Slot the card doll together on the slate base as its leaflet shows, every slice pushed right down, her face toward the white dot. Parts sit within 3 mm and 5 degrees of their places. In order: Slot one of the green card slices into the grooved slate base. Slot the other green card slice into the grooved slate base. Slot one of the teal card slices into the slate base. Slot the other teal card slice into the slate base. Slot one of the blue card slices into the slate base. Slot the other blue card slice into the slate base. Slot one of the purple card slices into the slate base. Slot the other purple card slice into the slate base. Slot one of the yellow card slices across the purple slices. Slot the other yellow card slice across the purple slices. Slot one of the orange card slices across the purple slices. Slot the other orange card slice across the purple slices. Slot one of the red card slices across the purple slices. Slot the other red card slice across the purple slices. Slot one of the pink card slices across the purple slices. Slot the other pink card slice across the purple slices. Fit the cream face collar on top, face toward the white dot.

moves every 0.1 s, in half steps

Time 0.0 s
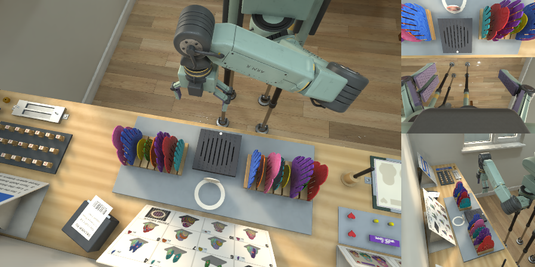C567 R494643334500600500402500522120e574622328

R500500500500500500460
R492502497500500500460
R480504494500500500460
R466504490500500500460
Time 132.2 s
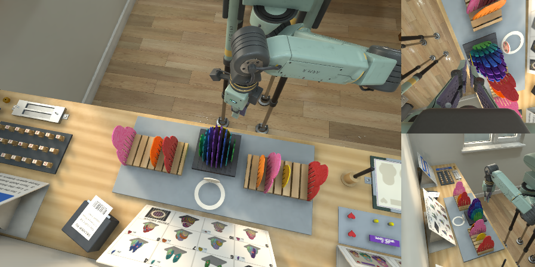C567 R520651329499600500444500417006e603622340

R547480475501538498500e531486536
R540488474498538499500e527488532
R540496471498538499500e523494527
R542500467500538500500e524498525
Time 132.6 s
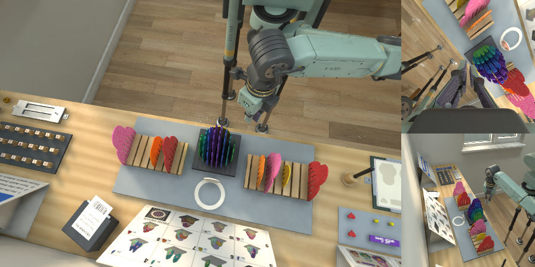C567 R529649324499600500424499435006e610620347

R546502465500538500500e523500527
R547502463500538500500e523502524
R544502464498538499500e519512515
R545502462498538499500e517512513
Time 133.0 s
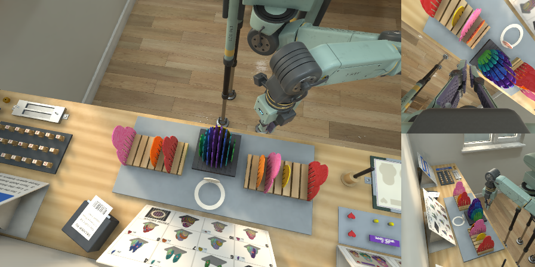C567 R538649316499600500409499458006e614621352

R545504462498538499500e514504519
R546502461498538499500e514494523
R545502462500538500500e512492522
R545502462500538500500e510490521
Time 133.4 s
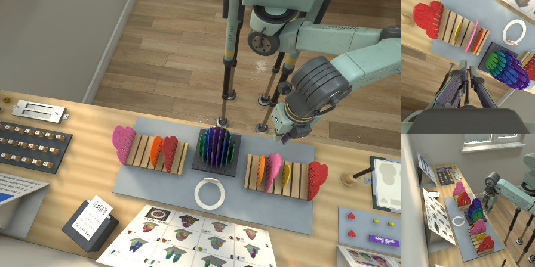C567 R548650309499600500401499484006e617621356

R544504464498538499500e510492518
R539506468498538499500e507504507
R534516469498532499500e508518498
R530530467500526500500e508512503
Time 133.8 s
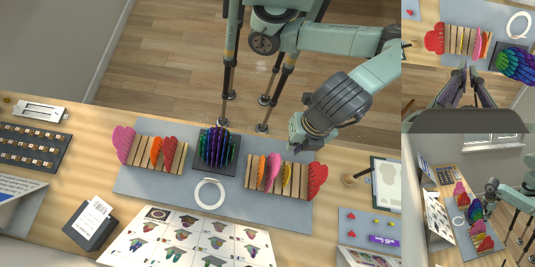C567 R555652302499600500400499508006e619622357

R523544467500518500500e506502509
R517554470498512499500e505510503
R510562473498510499500
R509562475498508499500
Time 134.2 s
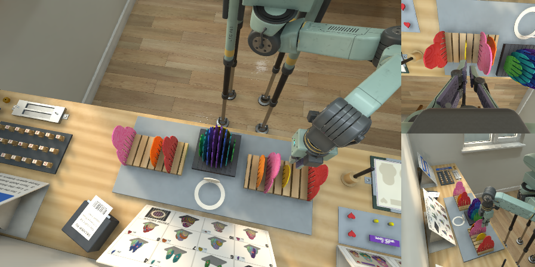C567 R559662296499600500401499517006e621625358

R508552479500506500500
R505534484500504500500
R503516492
R501506498498502499500
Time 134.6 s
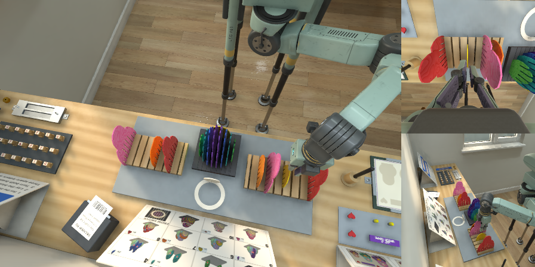C567 R560670293500600500402500520006e621630356

hold
hold
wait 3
R500506500500500500506
R500516500
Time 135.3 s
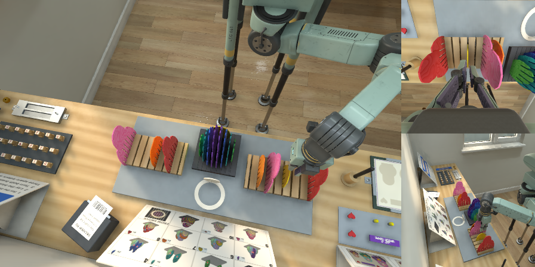C567 R560670293500600500402500521006e621630356

R503526499
R503530499
R501532498
R501534498
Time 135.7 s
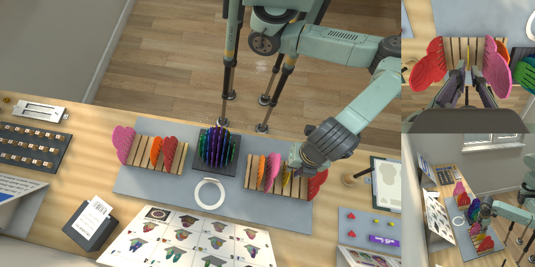C567 R560676293500600500402500521012e622633356

R500534500
R500532500
R500526500
R500518500
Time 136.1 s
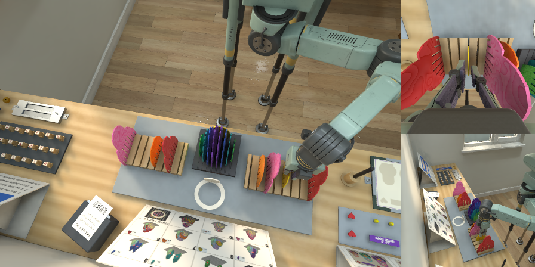C567 R560682293500600500402500521012e623636356

hold
hold
R500500500
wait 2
R500500500500500500488
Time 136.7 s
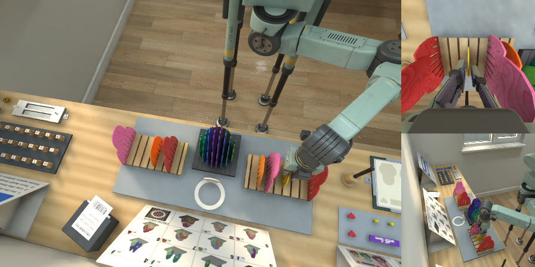C567 R560684293500600500402500521012e623637356

hold
hold
hold
hold
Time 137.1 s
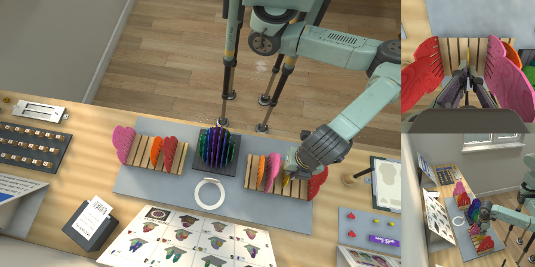C567 R560684293500600500402500521003e623637356

hold
hold
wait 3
R500486500
R500468500
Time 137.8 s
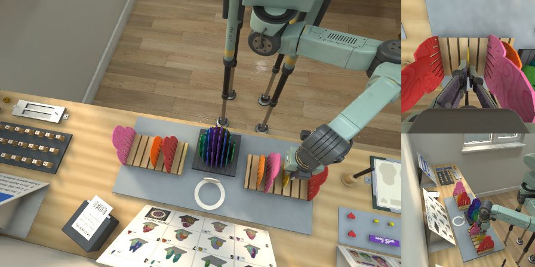C567 R560684293500600500402500521003e623636356

R500448500500498500500
R500438500500496500500
R499432494500488500500
R498432492502478501500
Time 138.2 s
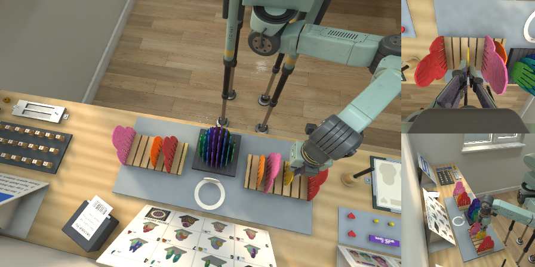C567 R560671293500600499401500517003e622630356

R499432490502472501500
R501432491500474500500
R499430490498474499500e478452500
R498432489500474500500e477452499
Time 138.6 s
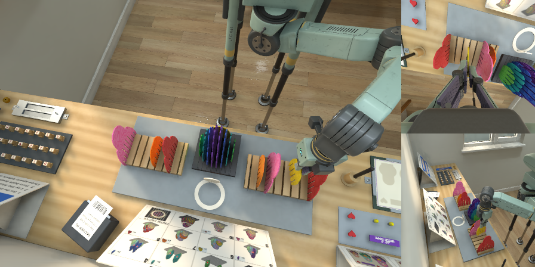C567 R560657291499600500400499498003e618622355

R496432488500474500500
R498432489500474500500
R496430491500474500500
R495432490500474500500
